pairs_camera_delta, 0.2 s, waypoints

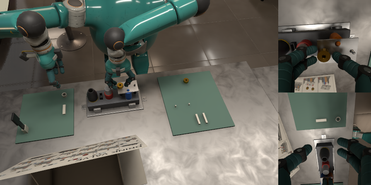R -296 -55 785, 0 57 82, -14 -82 56, 48, tips 0 -33 146, 12 32 146, -12 32 147. L -76 -34 869, 0 58 82, 100 -5 4, 28, tips 0 23 145, 12 -22 146, -12 -22 146. Base. Camera 821, 1 -57 -82

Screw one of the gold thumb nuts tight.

R: position x=+1 y=+0 z=+0 rotation rx=+0.0 ry=+0.1 rz=+0.1 grip=+1 thumb thumb_x=+0 thumb_y=+0 thumb_z=+0 index index_x=+0 index_y=-1 index_z=+0 middle middle_x=+0 middle_y=+0 middle_z=+0 | L: grip=-8 thumb thumb_x=+0 thumb_y=-5 thumb_z=+0 index index_x=+0 index_y=+4 index_z=+0 middle middle_x=+0 middle_y=+4 middle_z=+0 | base forward=-1 left=+0 turn_left=+0.0
